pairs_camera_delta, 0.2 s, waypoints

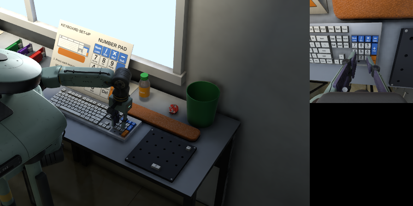R -150 84 1913, -9 73 68, 85 41 -33, 28. Base. Camera 2169, 1 -76 -65

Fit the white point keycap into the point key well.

position x=+13 y=+1 z=-5 | base forward=+0 left=+0 turn_left=+0.0
